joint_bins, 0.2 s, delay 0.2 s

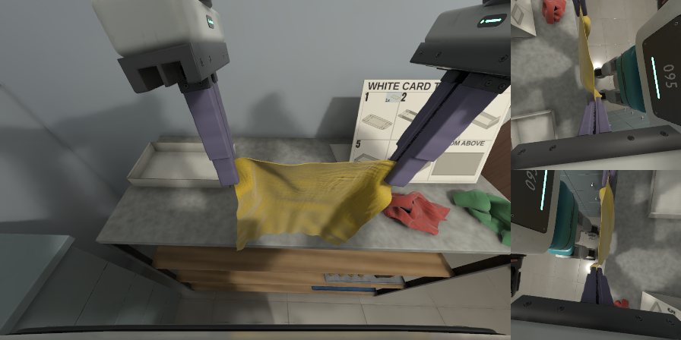R joints 130 54 -95 113 -41 101 -21, 297 -185 1178, -21 18 -96, 98 -3 -22, 2. L joints 135 26 -102 104 -34 84 -17, 299 35 1177, -22 -17 -96, -98 2 22, 2. Torso joints 387. Base. Head 0 49. Camera 148 0 1353, 66 0 -75, 0 -100 0

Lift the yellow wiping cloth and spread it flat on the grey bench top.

124 132 121 137 123 119 126 0 122 129 124 136 124 119 129 0 129 128 128 128 128 128
